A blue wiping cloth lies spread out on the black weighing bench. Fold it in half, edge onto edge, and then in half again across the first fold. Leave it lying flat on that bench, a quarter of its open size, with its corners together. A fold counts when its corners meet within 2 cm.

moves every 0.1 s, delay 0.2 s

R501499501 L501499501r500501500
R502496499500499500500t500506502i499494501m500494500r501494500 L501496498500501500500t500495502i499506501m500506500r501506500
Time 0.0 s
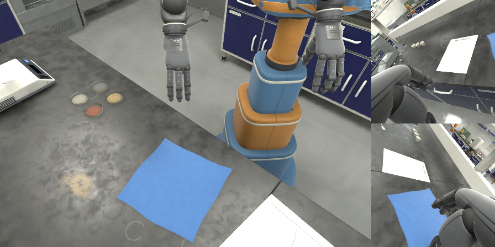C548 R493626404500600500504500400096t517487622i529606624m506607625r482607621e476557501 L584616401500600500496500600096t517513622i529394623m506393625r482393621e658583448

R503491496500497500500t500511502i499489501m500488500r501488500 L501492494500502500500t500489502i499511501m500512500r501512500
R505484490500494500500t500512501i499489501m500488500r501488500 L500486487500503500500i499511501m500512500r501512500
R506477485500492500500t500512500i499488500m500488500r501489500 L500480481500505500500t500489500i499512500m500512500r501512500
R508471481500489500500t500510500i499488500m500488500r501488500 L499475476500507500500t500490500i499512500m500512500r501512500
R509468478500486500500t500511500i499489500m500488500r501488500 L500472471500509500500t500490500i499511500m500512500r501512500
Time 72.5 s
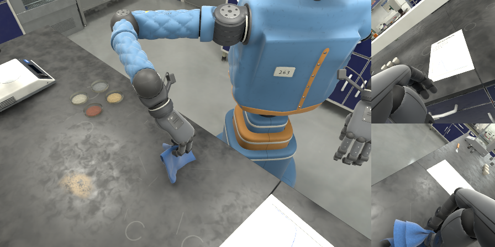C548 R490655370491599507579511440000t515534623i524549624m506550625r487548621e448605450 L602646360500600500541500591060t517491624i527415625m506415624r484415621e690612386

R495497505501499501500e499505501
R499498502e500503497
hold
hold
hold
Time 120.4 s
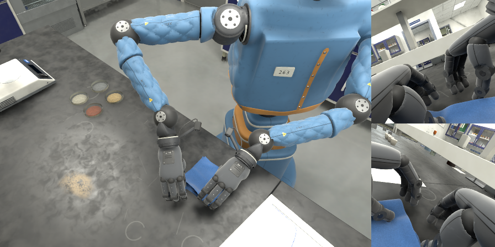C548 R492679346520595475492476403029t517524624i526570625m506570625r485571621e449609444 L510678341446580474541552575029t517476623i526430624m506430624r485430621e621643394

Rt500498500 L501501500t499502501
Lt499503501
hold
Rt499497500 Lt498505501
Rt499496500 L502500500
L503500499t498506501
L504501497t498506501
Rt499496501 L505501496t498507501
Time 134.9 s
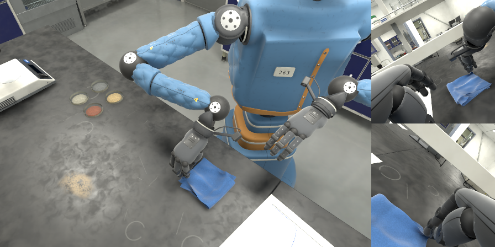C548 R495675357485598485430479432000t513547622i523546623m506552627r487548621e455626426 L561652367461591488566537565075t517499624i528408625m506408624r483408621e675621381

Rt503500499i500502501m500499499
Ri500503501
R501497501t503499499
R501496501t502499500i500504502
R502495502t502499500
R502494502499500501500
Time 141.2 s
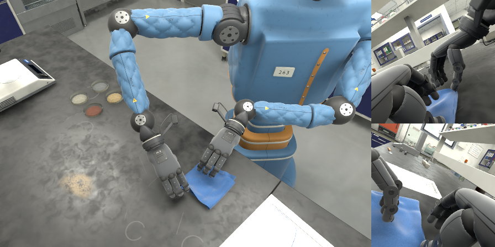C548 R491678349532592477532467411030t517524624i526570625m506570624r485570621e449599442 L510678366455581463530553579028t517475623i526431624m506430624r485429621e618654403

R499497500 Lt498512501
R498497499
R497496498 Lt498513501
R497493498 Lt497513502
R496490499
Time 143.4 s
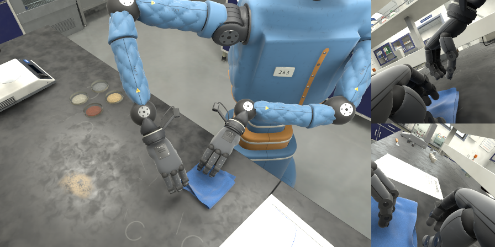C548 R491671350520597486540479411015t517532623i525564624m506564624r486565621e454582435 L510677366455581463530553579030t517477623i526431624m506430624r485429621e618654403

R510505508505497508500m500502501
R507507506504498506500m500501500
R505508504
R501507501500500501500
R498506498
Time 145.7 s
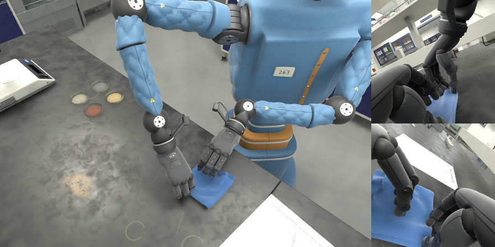C548 R493680351505600497546495411017t517530624i525564625m506564625r486565621e460577421 L510678366455581463530553579029t517476623i526431624m506430624r485429621e618654403

R500494500i500500499
R499491499 L502502500
R499488499t501498500i500502500m500502500r500502500 L502500500t498510501
R499483500 L502498501
R500478503499500499500t501498500i500503500m500503500r500502500 L502495501
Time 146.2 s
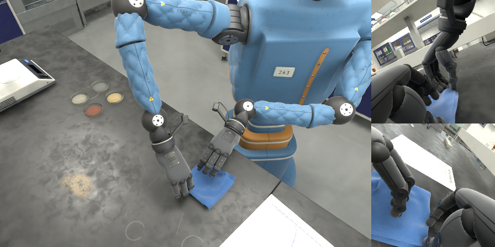C548 R492678350505600497545495411018t516529624i525564624m506564625r486565621e461576422 L510677366455581463530553579030t516477624i526431624m506430624r485429621e618654403

R498471508498500498500t500493500i501507500m500507500r499507500 L502493501
R496465513498500497500t500498500i500502500m500502500r500502500 L502490502t499506500i500498500m500498500r500499500
R495464517497500496500t500494500i501506500m500506500r499506500 L504485502500501500500t500502500
R494468520497500496500t500499500i500501500m500501500r500501500 L507481501501503499500t501498499i500496500m500496500r500496500
R493473521498500497500t500493500i501507500m500507500r499506500 L514477501501505497500t502501499i501491500m500491500r499491500e514490484
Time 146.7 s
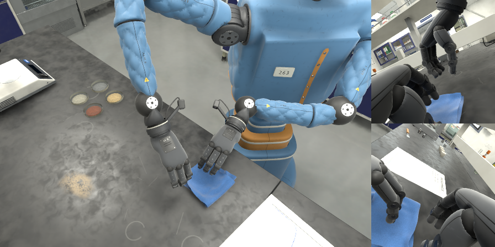C548 R491664353509599493545490411029t517524624i526569625m506570625r485570621e462567430 L510674366455581463530553579040t515486624i526430624m506429624r485429621e619653402

R492477522498500497500t500489500i501511500m500511500r499510500 L522473502502507496500t502497499i500496500m500496500r500496500e523485478
R493483521t500484500i501516500m500515500r499514500 L532473502502509495500t501504500i501493500m500493500r499493500e533476471
R494488518499500499500t500483500i502516500m500516500r499515500 L538474503502509495500t500501500i500497500m500498500r500497500e540472471
R497493513r499512500 L542478503503509496500t500507500i501492500m500492500r499492500e544469473
R498496509500500499500 L543481504503508496500t500511500i501489500m500489500r499489500e545472479
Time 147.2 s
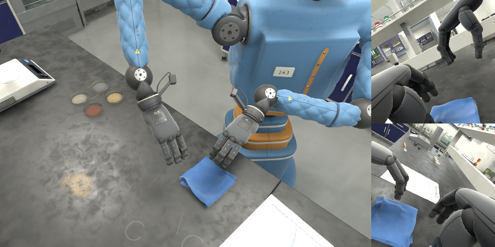C548 R487652364514598489544483412057t516510624i527584625m506584625r484583621e462561448 L522661367457585471543548576048t517486623i526421624m506421624r485421621e629646392

R499498506 L540486503502506496500t500512500i501489500m500488500r499489500e540482487
L535490503502504497500e534490494
L526494503502503498500e526494497
L518496502e518496499
L510498502
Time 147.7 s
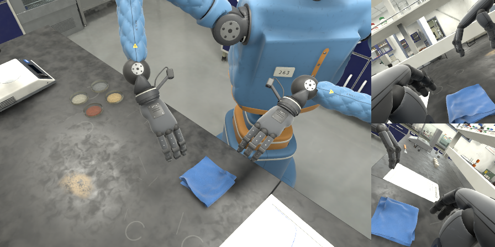C548 R486650367516598488544482412074t516501624i528592625m506592625r483593621e463560453 L543654368459589479555542572074t516498624i528409625m506408624r483408622e652635382

hold
L501499501500500500500
hold
hold
hold
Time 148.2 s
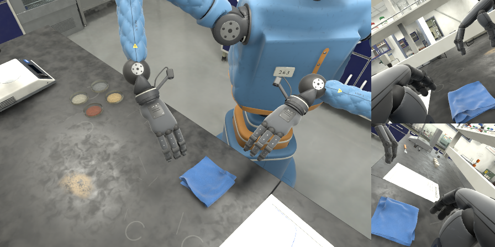C548 R486650367516598488544482412074t516501624i528592625m506592625r483593621e463560453 L546653368459589480556542572075t516499623i528408625m506407624r483408622e656633382

hold
hold
hold
hold
hold
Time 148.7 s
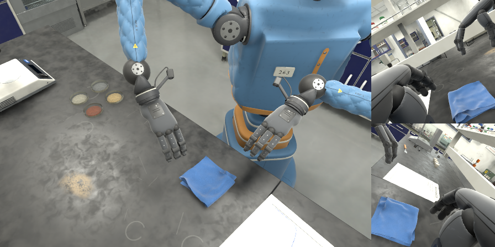C548 R486650367516598488544482412074t516501624i528592625m506592625r483593621e463560453 L546653368460589480556542572075t516499623i528408625m506407624r483408622e656633382

done
